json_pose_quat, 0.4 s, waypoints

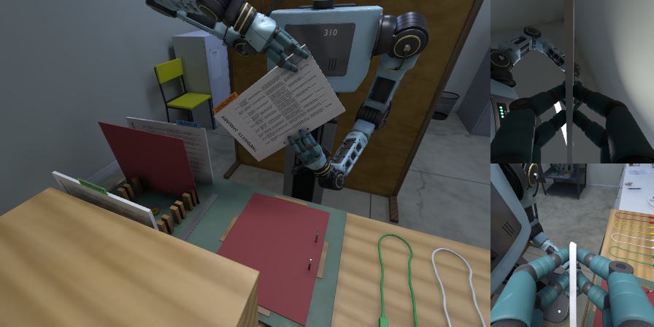R 314 -25 396, -26 77 -58, 96 27 -7, 0, tips 19 -7 130, 19 9 131, -19 9 131, -19 -8 130. L 295 -12 185, 21 -56 80, 96 27 -7, 0, tips 19 5 131, 19 -11 131, -19 -11 131, -19 5 130. Base. Camera 918 70 519, -76 -31 -57, -34 94 -5
{"right": {"position": [0.314, -0.025, 0.396], "rotation": [0.383, -0.548, -0.700, -0.250], "gripper": 0.000, "thumb": [0.019, -0.007, 0.130], "index": [0.019, 0.009, 0.131], "middle": [-0.019, 0.009, 0.131], "ring": [-0.019, -0.008, 0.130]}, "left": {"position": [0.295, -0.012, 0.185], "rotation": [0.749, 0.166, 0.269, -0.582], "gripper": 0.000, "thumb": [0.019, 0.005, 0.131], "index": [0.019, -0.011, 0.131], "middle": [-0.019, -0.011, 0.131], "ring": [-0.019, 0.005, 0.130]}, "base": [0.000, 0.000, 0.000]}

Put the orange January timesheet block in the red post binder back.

{"right": {"position": [0.314, -0.025, 0.397], "rotation": [0.382, -0.548, -0.701, -0.249], "gripper": 0.016, "thumb": [0.019, -0.019, 0.130], "index": [0.019, 0.020, 0.131], "middle": [-0.019, 0.019, 0.131], "ring": [-0.019, -0.019, 0.131]}, "left": {"rotation": [0.749, 0.165, 0.269, -0.582], "thumb": [0.019, -0.023, 0.112], "index": [0.019, 0.030, 0.099], "middle": [-0.019, 0.030, 0.099], "ring": [-0.019, -0.030, 0.100]}}
